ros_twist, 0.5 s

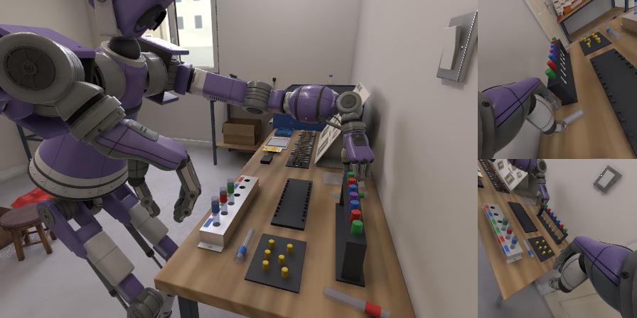R 376 -286 984, 0 0 -100, 87 50 0, 19, tips 15 30 125, 21 64 125, 4 64 125, -12 64 122. L 665 157 850, 0 0 -100, -34 94 0, 15, tips 15 -26 125, 15 -68 126, 7 -43 74, -10 -40 66. Base. Camera 588 -564 1190, -31 88 -37, 95 32 -2

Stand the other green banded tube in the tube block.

right_twist: {linear: {x: 0.000, y: 0.000, z: 0.000}, angular: {x: 0.00, y: 0.00, z: 0.00}}
right_gripper: {position: 0.019}
right_thumb: {thumb_x: 0.000, thumb_y: 0.000, thumb_z: 0.000}
right_index: {index_x: 0.000, index_y: 0.000, index_z: 0.000}
right_middle: {middle_x: 0.000, middle_y: 0.000, middle_z: 0.000}
right_ring: {ring_x: 0.000, ring_y: 0.000, ring_z: 0.000}
left_twist: {linear: {x: -0.001, y: -0.001, z: -0.064}, angular: {x: 0.00, y: 0.00, z: -0.03}}
left_gripper: {position: 0.014}
left_thumb: {thumb_x: 0.000, thumb_y: 0.000, thumb_z: 0.000}
left_index: {index_x: 0.000, index_y: 0.000, index_z: 0.000}
left_middle: {middle_x: 0.000, middle_y: 0.000, middle_z: 0.000}
left_ring: {ring_x: 0.000, ring_y: 0.000, ring_z: 0.000}
cmd_vel: {linear: {x: 0.000, y: 0.000}, angular: {z: 0.000}}
